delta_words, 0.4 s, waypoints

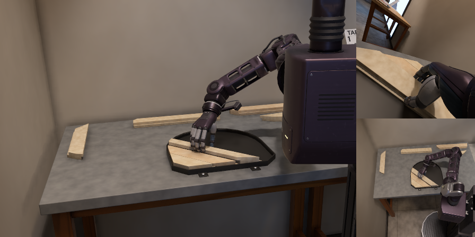R 69 494 1164, -4 98 -20, -57 -19 -80, 45, tips 12 11 104, 18 68 105, 3 68 105, -10 69 102, -23 71 92. Base. Camera 527, -2 32 95, 100 5 0

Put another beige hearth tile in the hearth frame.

R right 0 tipaway 0 open 17t500492500i500505500m500509500r500505500l500505499 B500499500
